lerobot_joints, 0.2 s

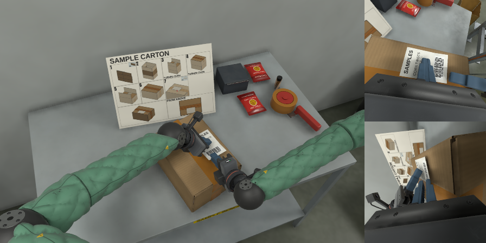R joints 56 26 -103 115 -16 -89 7, 657 50 160, 91 3 -42, -42 -7 -91, 6. L joints 69 43 -101 101 -86 28 -34, 729 42 151, 11 -69 -71, -99 -17 1, 0. Torso joints 861. Base. Camera 184 385 1110, 55 -25 -80, -39 -92 2
{"right_j1.pos": 55.7, "right_j2.pos": 25.9, "right_j3.pos": -102.7, "right_j4.pos": 114.5, "right_j5.pos": -15.6, "right_j6.pos": -89.1, "right_j7.pos": 7.3, "right_grip.pos": 6, "left_j1.pos": 69.0, "left_j2.pos": 42.9, "left_j3.pos": -100.6, "left_j4.pos": 101.2, "left_j5.pos": -86.0, "left_j6.pos": 28.1, "left_j7.pos": -34.5, "left_grip.pos": 0, "t1.pos": 861.2, "forward.pos": 0.0, "left.pos": 0.0, "turn_left.pos": 0.0}

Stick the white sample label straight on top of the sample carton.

{"right_j1.pos": 55.8, "right_j2.pos": 25.9, "right_j3.pos": -103.0, "right_j4.pos": 115.5, "right_j5.pos": -15.7, "right_j6.pos": -90.2, "right_j7.pos": 7.3, "right_grip.pos": 7, "left_j1.pos": 69.0, "left_j2.pos": 42.8, "left_j3.pos": -100.8, "left_j4.pos": 101.1, "left_j5.pos": -86.3, "left_j6.pos": 28.1, "left_j7.pos": -34.2, "left_grip.pos": 0, "t1.pos": 861.1, "forward.pos": 0.0, "left.pos": 0.0, "turn_left.pos": 0.0}
